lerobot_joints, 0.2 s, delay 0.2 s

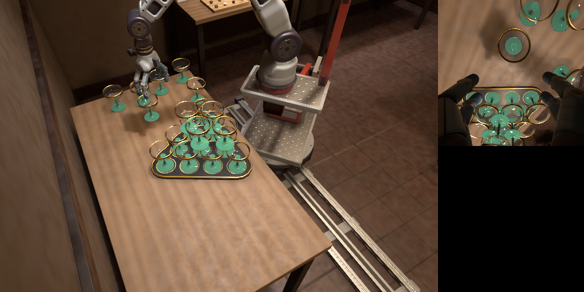R joints 54 25 108 0 47 134, 597 -417 205, 0 1 -100, -99 14 0, 103, tips 18 -60 146, 18 60 147, -18 60 146, -18 -60 147. Torso joints 380. Base. Camera 1377 217 927, -61 -28 -75, -39 92 -2
{"j1.pos": 54.1, "j2.pos": 25.3, "j3.pos": 108.4, "j4.pos": 0.3, "j5.pos": 46.6, "j6.pos": 133.9, "grip.pos": 82, "thumb_x.pos": 18.1, "thumb_y.pos": -59.8, "thumb_z.pos": 146.2, "index_x.pos": 18.4, "index_y.pos": 59.7, "index_z.pos": 146.9, "middle_x.pos": -18.4, "middle_y.pos": 59.7, "middle_z.pos": 146.5, "ring_x.pos": -18.4, "ring_y.pos": -60.2, "ring_z.pos": 147.0, "t1.pos": 380.0, "forward.pos": 0.0, "left.pos": 0.0, "turn_left.pos": 0.0}

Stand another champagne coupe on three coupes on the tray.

{"j1.pos": 59.0, "j2.pos": 33.3, "j3.pos": 103.8, "j4.pos": -0.1, "j5.pos": 42.9, "j6.pos": 129.3, "grip.pos": 82, "thumb_x.pos": 18.1, "thumb_y.pos": -59.9, "thumb_z.pos": 146.2, "index_x.pos": 18.4, "index_y.pos": 59.5, "index_z.pos": 146.8, "middle_x.pos": -18.4, "middle_y.pos": 59.8, "middle_z.pos": 147.2, "ring_x.pos": -18.4, "ring_y.pos": -61.1, "ring_z.pos": 146.9, "t1.pos": 380.0, "forward.pos": 0.0, "left.pos": 0.0, "turn_left.pos": 0.0}
